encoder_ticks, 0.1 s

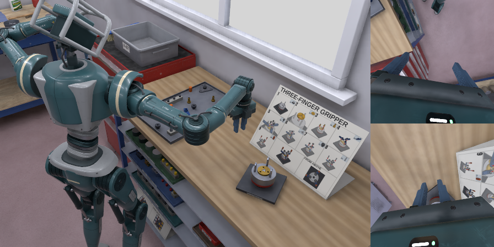R joints 96 113 -89 99 -91 97 -65, 230 -615 160, 0 0 -100, 78 -63 0, 26. L joints 116 64 -87 125 -65 104 -91, 331 249 287, 0 0 -100, -42 91 0, 110. Torso joints 468. Base. Camera -896 -809 1023, 75 29 -60, 36 -93 -1
3142,3337,1035,3175,1008,3151,1303,26,3368,2779,1054,3467,1303,3236,1011,110,468,0,0,2048

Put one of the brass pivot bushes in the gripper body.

3152,3292,1014,3223,1013,3142,1392,26,3367,2780,1054,3468,1302,3235,1010,110,469,0,0,2048
